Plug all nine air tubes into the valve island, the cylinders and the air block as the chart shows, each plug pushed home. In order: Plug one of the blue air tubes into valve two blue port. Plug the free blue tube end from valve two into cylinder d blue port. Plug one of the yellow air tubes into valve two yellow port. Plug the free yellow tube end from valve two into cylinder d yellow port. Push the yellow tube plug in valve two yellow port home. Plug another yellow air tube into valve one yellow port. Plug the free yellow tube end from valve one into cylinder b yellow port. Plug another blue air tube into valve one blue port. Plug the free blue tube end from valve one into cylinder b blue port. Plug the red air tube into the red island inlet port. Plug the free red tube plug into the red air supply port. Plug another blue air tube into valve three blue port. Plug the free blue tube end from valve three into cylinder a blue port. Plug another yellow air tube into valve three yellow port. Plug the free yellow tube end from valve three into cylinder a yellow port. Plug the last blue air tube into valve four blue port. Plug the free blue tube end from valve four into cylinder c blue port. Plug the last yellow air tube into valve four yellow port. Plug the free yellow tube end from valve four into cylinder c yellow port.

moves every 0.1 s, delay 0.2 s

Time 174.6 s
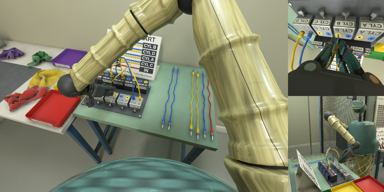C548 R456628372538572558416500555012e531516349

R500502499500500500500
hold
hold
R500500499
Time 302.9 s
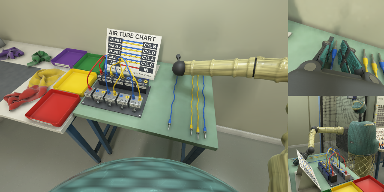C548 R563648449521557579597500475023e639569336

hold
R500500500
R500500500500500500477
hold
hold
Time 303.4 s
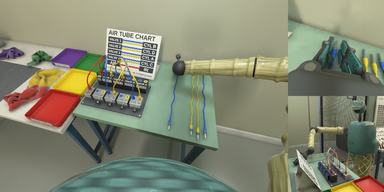C548 R563649448521558579597500475023e639569335

hold
hold
hold
R500495500499500500500
R500489500498500500500
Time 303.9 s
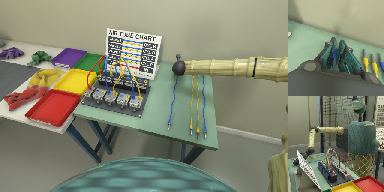C548 R563649448521558579597500475012e639569335

R499479499495501501500
R499471498492501502500
R497464496489501503500
R495462493487503504500
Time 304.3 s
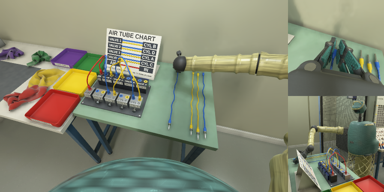C548 R563642448521562576597499474012e640566335

R491464490486505504500
R487467487486505504500
R485470485487506504500
R484472485487508504500
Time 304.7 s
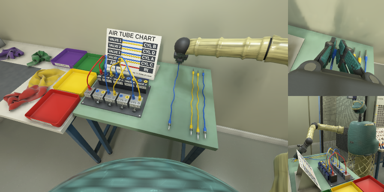C548 R561627445520576562595500469012e639554334

R484476484487508505500
R483480483487508505500e489492506
R483483483488508505500
R483485485488508506500
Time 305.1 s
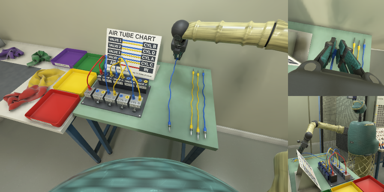C548 R554616438520587545591500459012e635546336

R483488486488509506500
R483491487489509506500
R481494488489509506500
R481494489490509507500
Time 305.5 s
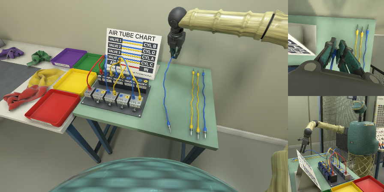C548 R547609431516595526586500448012e630544338

R480495491490509507500
R479495491490510507500
R478496490491510508500
R477496489492510508500
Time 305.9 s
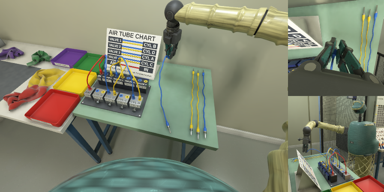C548 R539607427509599510578499437012e625544342

R478497489492510508500e494509506
R479498490492510508500
R479500490493510509500
R478500489493510509500
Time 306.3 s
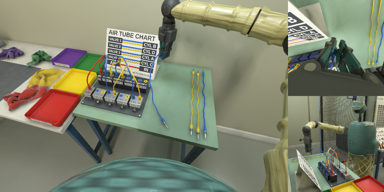C548 R529606422498600497567499426012e622546344

R478500488493510509500
R477500489494510509500
R476502490494510510500
R476505491495511510500
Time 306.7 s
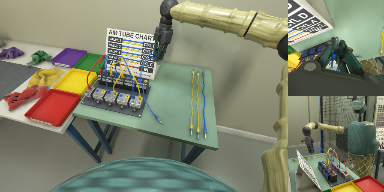C548 R520606417484598488555499417012e621549346

R478508491495511510500
R478510491495510510500e506519500
R476513491496510511500
R473514491497511511500
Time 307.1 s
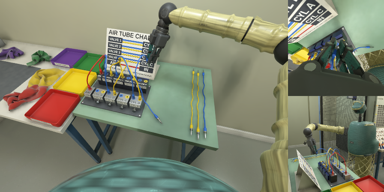C548 R510608413468593485541499409012e621553346

R471514492497510510500
R470512492498509509500
R467512492498508508500
R467510492499506506500e492514506
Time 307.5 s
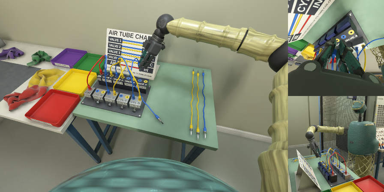C548 R498614410452587486527499404012e622561347

R472512494500504504500
R478514496500503503500
R487514497
R495510499
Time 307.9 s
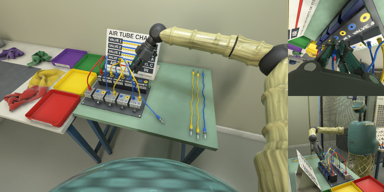C548 R485620407445583489519500402012e619567349

R499504500
hold
hold
hold
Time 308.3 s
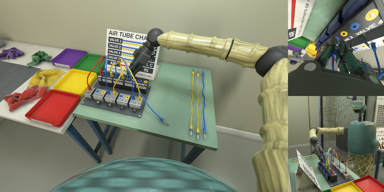C548 R482624406444582489518500402012e618570350

hold
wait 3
R500501500
R500503500500500501500
R499504501500501502500
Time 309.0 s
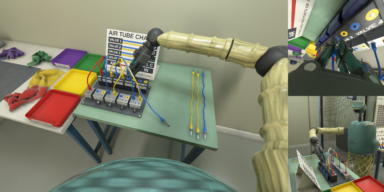C548 R482624406444582489518500402012e618570350

R499504500500501502500
R499504499
R499503499
R499503500
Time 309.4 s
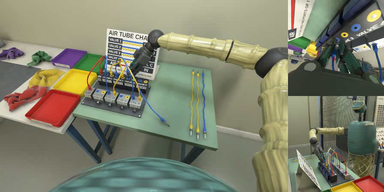C548 R482625406442581490517500401012e618571350

R500504501
R500504500
R499505500
R499505500
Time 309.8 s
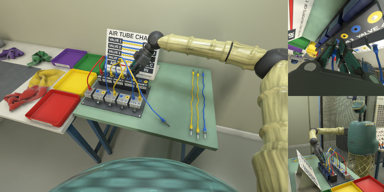C548 R482627407442581490517500402012e618572350

R500505500
R500506500
hold
R499503500
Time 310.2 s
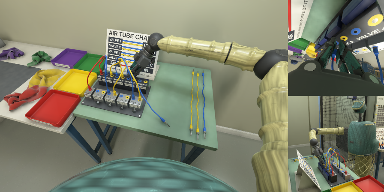C548 R482629407442581490517500402012e618573350

hold
hold
R499501500500500497514
R499500501501500495505
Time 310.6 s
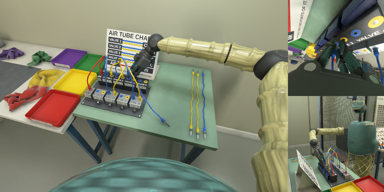C548 R482630407442581490517500402012e618573350

R500499500502500492500
R500497499502500489500
R499496499502500488500
R498496500502500487500
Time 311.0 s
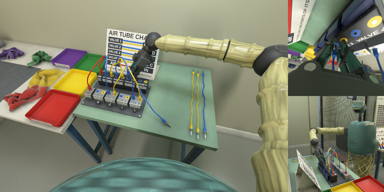C548 R482630406449586491517500402017e616569351

R498496500502500487500
R499497501502500488500
R498497500502500488500
R498497499502500488500
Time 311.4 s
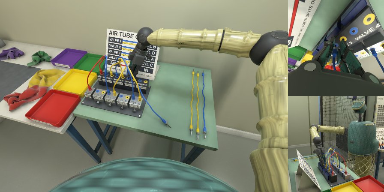C548 R482628406466594494517500402017e608559354

R498498499502500490500
R499498500501500493500e488493503
R500499500501500496500
R500500500
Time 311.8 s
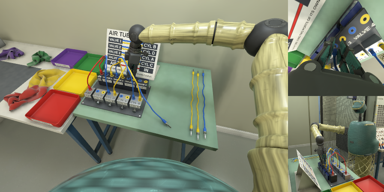C548 R481627406481598496517500401017e600551356

hold
hold
hold
hold
R500500500500500500482
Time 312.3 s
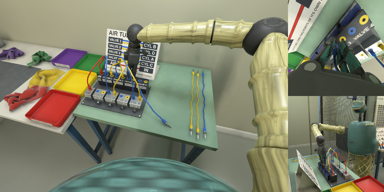C548 R481627407483599497517500401017e598550357

hold
hold
hold
hold
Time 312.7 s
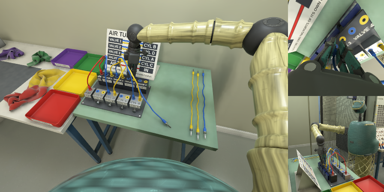C548 R481627407483599497517500401012e598550357

hold
hold
R499501500
R499503499
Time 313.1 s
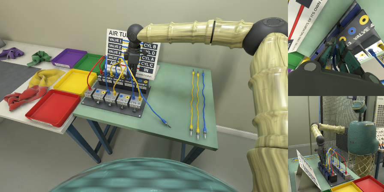C548 R481627407483599497517500401012e598550357

R499506499
R499507499
R499508499
R499510500
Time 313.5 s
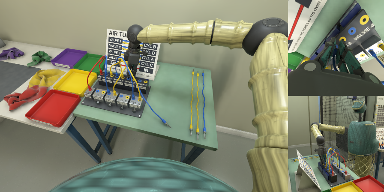C548 R481628407483598497517500401012e598550357

R499511500
R499512500
R499511500
R498511500
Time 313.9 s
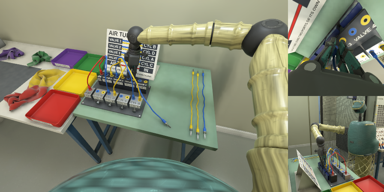C548 R481630407482598497517500401012e598551357

R498509500
R498509500
hold
hold
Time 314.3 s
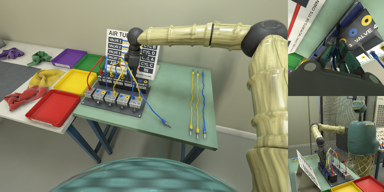C548 R481631407482598497517500402012e597552357

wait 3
R499506500
R499503499
R499500499
R499497499500499500500
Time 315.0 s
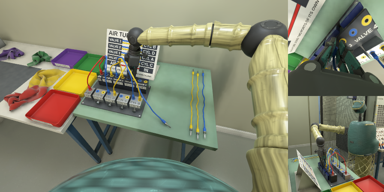C548 R481631407482598497517500402012e598552357

hold
hold
hold
hold
